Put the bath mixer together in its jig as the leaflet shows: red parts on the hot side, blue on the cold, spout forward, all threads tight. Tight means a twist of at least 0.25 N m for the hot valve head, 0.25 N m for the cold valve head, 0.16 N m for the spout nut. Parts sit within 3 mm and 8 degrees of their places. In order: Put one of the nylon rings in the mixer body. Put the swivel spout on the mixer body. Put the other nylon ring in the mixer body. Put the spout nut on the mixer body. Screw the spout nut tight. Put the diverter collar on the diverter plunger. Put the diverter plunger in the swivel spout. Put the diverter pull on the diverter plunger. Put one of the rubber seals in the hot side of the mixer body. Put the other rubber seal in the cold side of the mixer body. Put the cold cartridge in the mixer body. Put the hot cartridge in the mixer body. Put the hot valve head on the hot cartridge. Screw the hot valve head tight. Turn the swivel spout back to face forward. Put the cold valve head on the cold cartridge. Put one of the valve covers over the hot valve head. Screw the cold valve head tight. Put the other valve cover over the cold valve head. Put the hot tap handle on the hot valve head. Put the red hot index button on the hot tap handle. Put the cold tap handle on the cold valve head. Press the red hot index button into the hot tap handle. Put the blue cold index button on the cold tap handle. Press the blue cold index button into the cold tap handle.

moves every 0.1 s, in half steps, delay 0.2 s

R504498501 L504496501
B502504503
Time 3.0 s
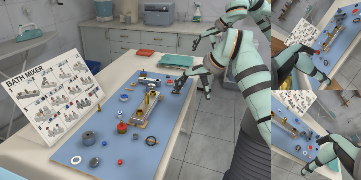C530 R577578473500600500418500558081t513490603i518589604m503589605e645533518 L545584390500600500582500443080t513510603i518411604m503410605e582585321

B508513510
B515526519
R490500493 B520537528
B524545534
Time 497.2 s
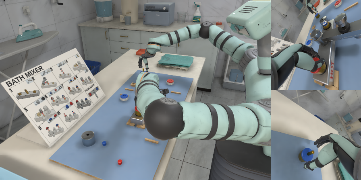C530 R509629546500600500450500587061t512502605i520576606m506576605e594567525 L503629432499600499525500403008t528463599i520445604m505440605e515572337

L487500488501562498500
L485502487499562498500
L484502489501562498500t486501502i499508498m500514496
L484502489501560498500e489528536
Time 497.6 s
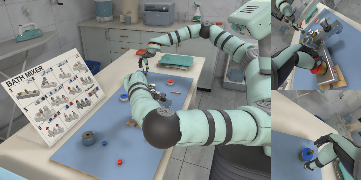C530 R509629545500600500450500587061t512502605i520576606m506576605e594567525 L503628431499600500478500403000t529456597i520447604m505442606e513579339

L484504489499562498500i498509498m500513496
L484504489498562499500
L486504490500562500500
L486504490500562500500e495526559
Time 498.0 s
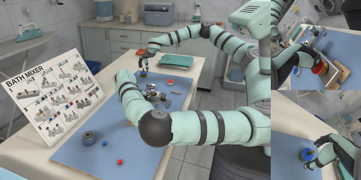C530 R509629545500600500450500587061t512502605i520576606m506576605e594567525 L503628431499600501436500423000t527450594i520446605m505445606e511584347

L485504487498546499500
L485506487498522499500
Lt490510507i500513496m500512495
hold
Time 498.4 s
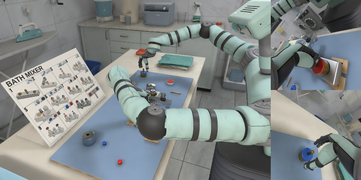C530 R509629545500600500450500587061t512502605i520576606m506576605e594567525 L502628431500600501415501448000t524447593i519446606m505446606e510587355

hold
L490502493t491512508i499512497m499511496
L493500496t490520510i499507498m499506498
L493494496t489527511i499500499m500499499
L491486495t489529511i500498499m500497500
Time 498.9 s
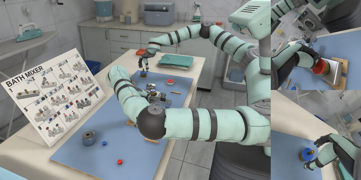C530 R509629545500600500450500587061t512502605i520576606m506576605e594567525 L503628431500600501414501449000t524448593i520445606m505447606e510587356

L489480495t489535511m500496499
L488480492t487538511i500501500m500499500e500500508
L486486490t486547508i500495500m500495500
L483494487t487556503i500490500m500490500
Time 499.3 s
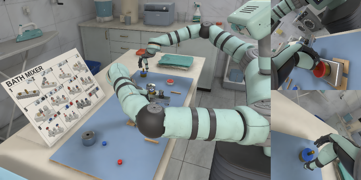C530 R509629545500600500450500587061t512502605i520576606m506576605e594567525 L502626432500600501414500449000t519454596i520444605m505444605e510586356

Lt490562499i500485500m500485500
Lt493562497m500489500
Lt500556496
Lt503543493
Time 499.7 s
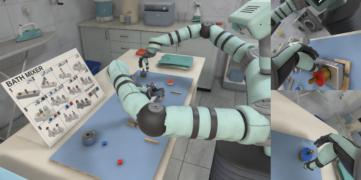C530 R510629546500600500450500587061t512502605i520576606m506576605e594567525 L502623432500600501414500450026t502471601i520432605m505432605e510586357

Lt505495502
Lt505480506
Lt504479505
Lt504485502
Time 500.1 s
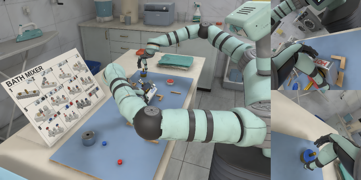C530 R508630545500600500450500587061t512502605i520576606m506576605e594567525 L499625430500600501414501449072t508513601i520428605m505428605e510587356

L502498499
L502498499
hold
hold
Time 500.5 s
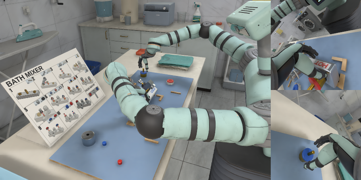C530 R509629545500600500450500587061t512502605i520576606m506576605e595567525 L500625430500600500414500449053t512494605i520428605m505428605e510586356

hold
L502496499
L501494498
L499494498
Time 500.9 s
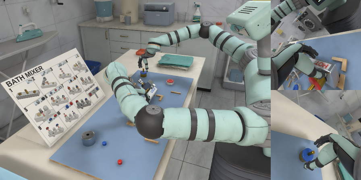C530 R509629545500600500450500587061t512502605i520576606m506576605e595567525 L501624430500600501414500449052t513493605i520428605m505428605e510586356

hold
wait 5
L499498498
hold
hold
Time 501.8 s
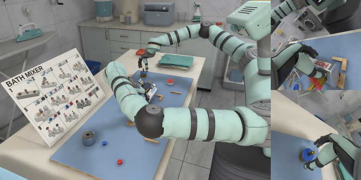C530 R509629545500600500450500587061t512502605i520576606m506576605e595567525 L500624430500600500414500449052t513493605i520428605m505428605e510586356

hold
L490472499500484500500t500502500i500498500m500498500e501502502
L479450502500470500500i500497500m500497500
L475454507500468500500
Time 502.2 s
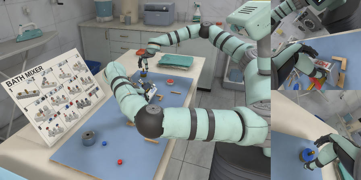C530 R509629545500600500450500587061t512502605i520576606m506576605e595567525 L499623430500600500415500447052t513493605i520428605m505428605e510586356

L474466511500470500500t500502500m500498500e499496512
L470474516501472502500i500499500
L469480520502474501500t500502500i500499500m500499500e500504523
L475482522500474500500i500499500
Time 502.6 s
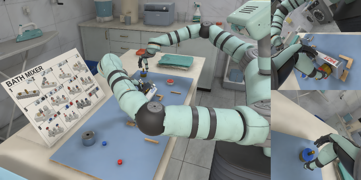C530 R509630545500600500450500587061t512502605i520576606m506576605e594567525 L492614433500600500432500427058t513496605i520426605m505425605e510584357

L481486523500472500500
L487488530499474498500
L494492536496478493500e505504545
L500498542495478490500
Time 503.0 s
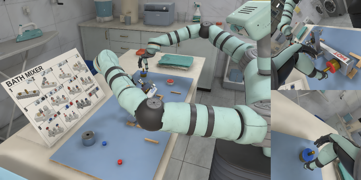C530 R509629545500600500450500587061t512502605i520576606m506576605e595567525 L488612438501600500446501416059t513497605i520425605m505425605e510583360

L508502544493478490500
L514502546495486490500e512512560
L519502547497496491500
L521504548497500491500e521514577
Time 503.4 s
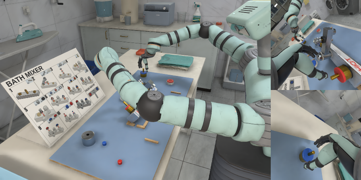C530 R509629545500600500450500587061t512502605i520576606m506576605e594567525 L488612448510599496460500408059t513497605i520425605m505425605e511583370

L520502545496500493500
L515500527497500495500
hold
L504498495
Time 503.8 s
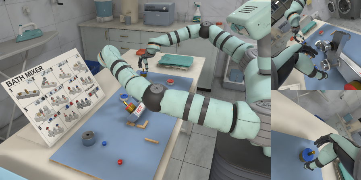C530 R509630545500600500450500587061t512502605i520576606m506576605e594567525 L492613458517598492461500408059t513497605i520425605m506425605e516585384

hold
hold
hold
L507510496499500498500m500501500e502520509
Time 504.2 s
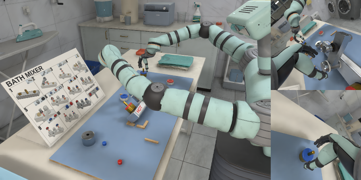C530 R509629545500600500450500587061t512502605i520576606m506576605e595567525 L492613459517598492461500408059t513497605i520425605m506425605e516585386

L510522493498500493500t500495500i500503500m500503500
L511526491498500493500t500500499i499500500m500501500
L511526491498500493500t500495500i500503500m500503500
L513526491498500493500t500499500i500501500m500501500
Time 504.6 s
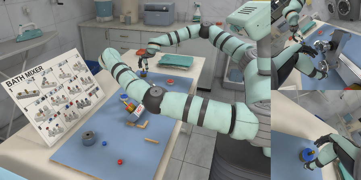C530 R509629545500600500450500587061t512502605i520576606m506576605e595567525 L493616458520598491461500408056t513495605i520426605m505426605e516588386

L512526493498500493500t500496500i500502500m500502500
L512526493496500493500t500500499
L510526493496500493500t500497500i500502500m500502500
L508514494499500496500t500501500i500501500m500500501
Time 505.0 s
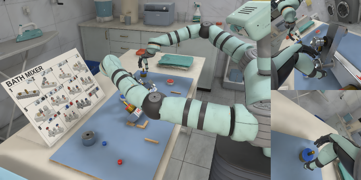C530 R509629545500600500450500587061t512502605i520576606m506576605e595567525 L495624457526596489461500408051t513492604i520428605m505428605e515593385

Lm500499500
Lm500499500
hold
hold
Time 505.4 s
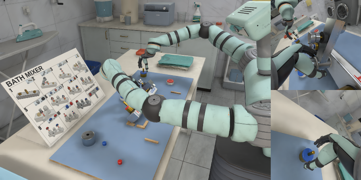C530 R509629545500600500450500587061t512502605i520576606m506576605e595567525 L496626457528595488461500408051t513493604i520429605m505428605e515595384

hold
hold
L504496495
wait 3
Lt500495500i500505500m500505500
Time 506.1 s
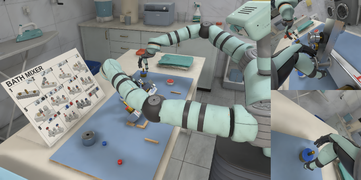C530 R509629545500600500450500587061t512502605i520576606m506576605e595567525 L496626457528595488461500408051t513493604i520429605m505428605e515595384

hold
Lt500495500i500505500m500505500
Lt500496500i500505500m500505500
Lt500496500i500505500m500505500
Lt500496500i500505500m500505500
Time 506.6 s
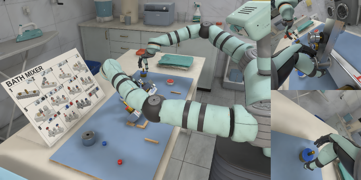C530 R509629545500600500450500587061t512502605i520576606m506576605e595567525 L496626457528595488461500408041t513488604i520434605m505433605e515595384

Lt500496500i500503500m500505500
Lt500496500i500500499m500501500
Lt500494499i500504499m500503499
Lt501482496i499510498m500509497
Lt502471490i498516496m499516494
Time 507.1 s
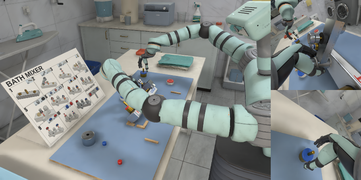C530 R509629545500600500450500587061t512502605i520576606m506576605e595567525 L496626457528595488461500408034t513484605i520437605m505437606e515595384

Lt503469489i498517496m499517494
Lt502471490
Lt501478494i499513498m500513496
Li499513497
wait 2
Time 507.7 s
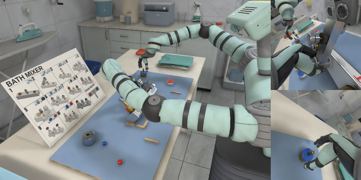C530 R509629545500600500450500587061t512502605i520576606m506576605e595567525 L496626457528595488461500408030t513482604i520439605m505439605e515595384

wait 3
L506494493502500507500t502472490i498515496m500515494
L513492491506500514500t503469489i498516496m500516494
L515490490508500517500t503468487i498517495m499517493
L515490490508500517500
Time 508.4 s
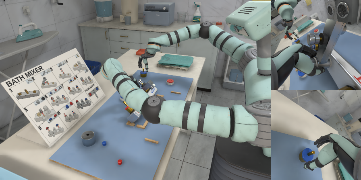C530 R509630545500600500450500587061t512502605i520576606m506576605e595567525 L497625457525596489461500408030t513482604i520440605m505439605e515595383

L513492491508500517500t503468488
L513494491508500517500
L513494491508500515500
L513494491508500515500
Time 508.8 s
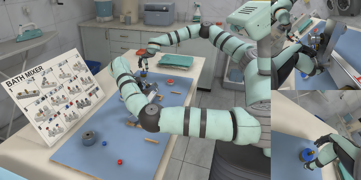C530 R509629545500600500450500587061t512502605i520576606m506576605e595567525 L499624455511599495461500408029t513482604i521440605m504439605e512597374

L513494491508500517500
L513494491508500517500
L513496491508500517500
L511496491508500517500
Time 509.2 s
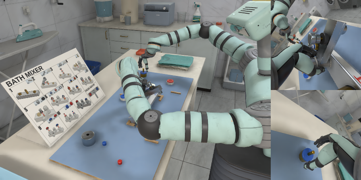C530 R509629545500600500450500587061t512502605i520576606m506576605e594567525 L502624454499600501461500408029t513482604i521440605m504439605e511598367

L510496493508500517500
L509498492506500514500
L504498493503500509500
hold
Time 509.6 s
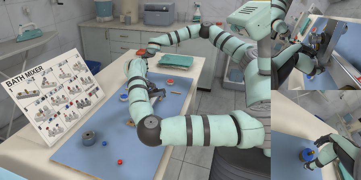C530 R509629545500600500450500587061t512502605i520576606m506576605e594567525 L505624453486599506461500408029t514482604i521440605m504439605e510599362

hold
hold
L499496498503500505500
L503494497504500507500
L503492497503500509500
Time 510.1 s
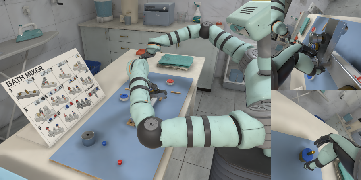C530 R509629545500600500450500587061t512502605i520576606m506576605e594567525 L506624453484598507461500408029t514482604i521440605m504439605e510600361

L501492496503500509500
L503490497505500510500
L503490497505500510500
L501488496505500510500t499468488i496518495m501516494
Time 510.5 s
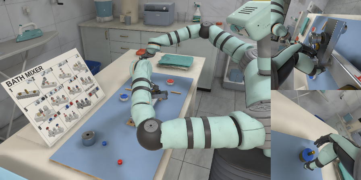C530 R509629545500600500450500587061t512502605i520576606m506576605e594567525 L506623452477597510461500408029t515482604i521440605m504440605e510600359

L503488497505498510500
hold
L499488498501500502500
hold
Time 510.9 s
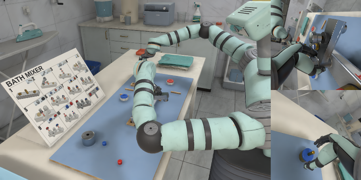C530 R509629545500600500450500587061t512502605i520576606m506576605e594567525 L507623452471595513461500408030t516482604i520439606m506439606e510601357

hold
hold
hold
hold
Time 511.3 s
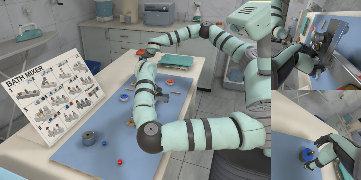C530 R509629545500600500450500587061t512502605i520576606m506576605e595567525 L507623452470594513461500408030t516482604i520439606m507439606e510601357

Lt497469487
hold
hold
hold
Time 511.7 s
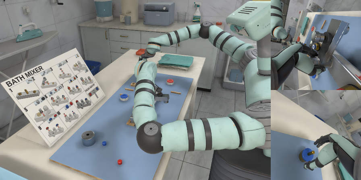C530 R509629545500600500450500587061t512502605i520576606m506576605e594567525 L507623452470594513461500408030t515481604i520439606m507439606e510601357

hold
hold
hold
hold
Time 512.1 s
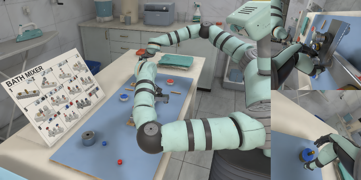C530 R509629545500600500450500587061t512502605i520576606m506576605e594567525 L507623452470594513461500408030t515481604i520439606m507439606e510601357

hold
hold
hold
hold
